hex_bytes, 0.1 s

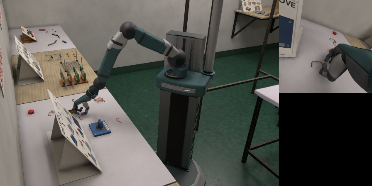R -346 910 1400, -3 97 -25, -99 1 15, 2, tips 18 34 106, 18 60 108, 6 44 74. Base. Camera 916, 1 47 88, 100 -2 0

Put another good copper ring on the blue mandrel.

7E77FB832800800800F89800800800800800800800800800800800800
